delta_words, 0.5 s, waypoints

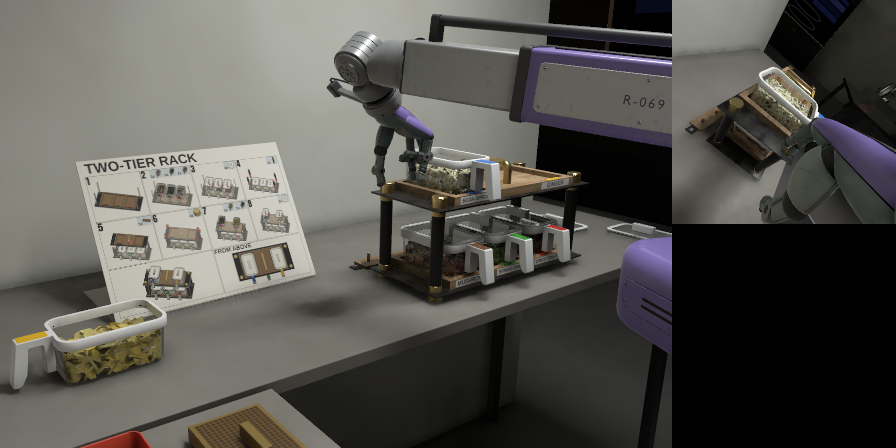R 114 228 1130, -3 100 0, 81 3 59, 68, tips 15 6 122, 23 89 123, 6 89 123, -8 31 79, -18 32 70. Base. Camera 1274, 0 27 96, 100 0 0

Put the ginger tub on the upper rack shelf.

R left 3 down 1 away 1 open 1t500500500i500500500m500500500r500500499l501500500 B561572500
